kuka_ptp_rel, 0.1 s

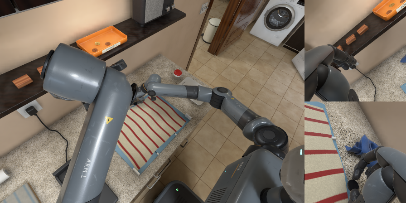R joints 56 44 -59 71 80 -46 -15, 709 -161 29, 0 0 -100, 70 71 0, 8, tips 17 29 107, 25 62 109, 6 44 68, -13 40 60. L joints 101 70 -53 100 86 -97 53, 581 176 522, 0 0 -100, -100 0 0, 96, tips 17 13 122, 29 -106 124, 6 -107 125, -18 -107 121. Torso joints 716. Camera 286 251 901, 33 -47 -82, -73 -68 9

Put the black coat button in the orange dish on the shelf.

R: PTP_REL {A1 0.07, A2 0.10, A3 0.09, A4 0.15, A5 0.01, A6 -0.17, A7 0.09}
R: GRIP(5.1)
L: PTP_REL {A1 0.00, A2 -0.04, A3 -0.03, A4 -0.05, A5 -0.03, A6 0.01, A7 -0.01}
